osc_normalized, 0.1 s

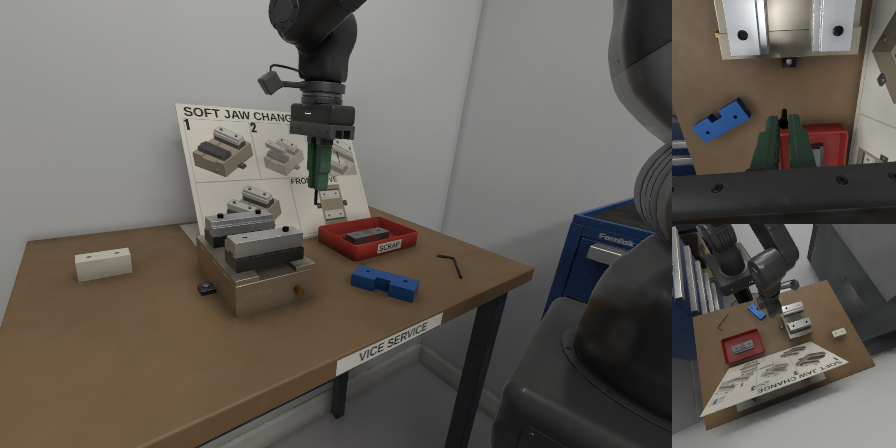R 516 29 159, 0 -1 -100, 99 -15 0, 9. Camera 133 419 265, 62 -72 -31, -74 -67 7

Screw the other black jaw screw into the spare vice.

[-0.017, 0.151, -0.001, 0.001, -0.004, 0.143, 1.00]
